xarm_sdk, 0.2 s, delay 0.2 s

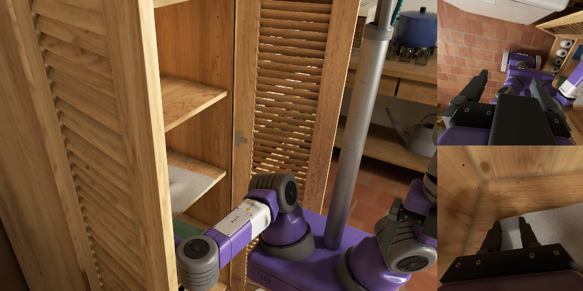R 359 -663 801, 12 -74 -66, -99 -16 1, 38. L 289 200 1164, 0 0 -100, 0 -100 0, 94. Camera 800 161 1610, -71 -48 -51, -56 83 0
right.set_servo_cartesian([358.8, -663.4, 800.9, 179.5, -48.9, -80.4])
right.set_gripper_position(346)
left.set_servo_cartesian([289.4, 200.4, 1164.1, 180.0, 0.0, 0.0])
left.set_gripper_position(850)

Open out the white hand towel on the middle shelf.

right.set_servo_cartesian([350.7, -724.9, 798.8, 179.3, -50.5, -89.0])
left.set_servo_cartesian([289.7, 199.8, 1164.4, 180.0, 0.0, 0.0])
